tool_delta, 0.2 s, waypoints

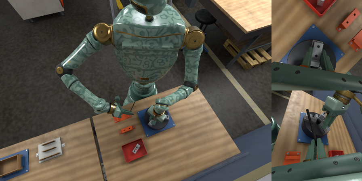R -44 873 273, 84 54 -3, 35 -60 -72, 4. L 107 923 232, -16 97 -20, -77 0 64, 24. Base. Camera 1029, -1 89 45, 100 1 0

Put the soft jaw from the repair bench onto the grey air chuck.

R500500500500500500496 L499499502500500500476 B500500500
